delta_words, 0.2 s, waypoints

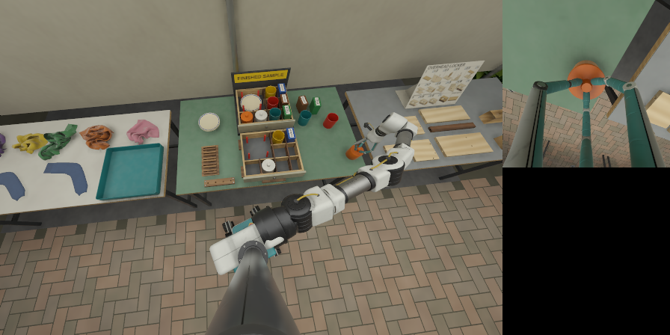R 703 994 510, 0 100 0, 100 0 0, 20, tips 0 -16 200, 15 9 200, -14 9 200. Base. Camera 1082, -1 93 36, 100 1 0

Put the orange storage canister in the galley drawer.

R up 13 tipaway 0 open 4t500527488i467480482m533481482 B500500500
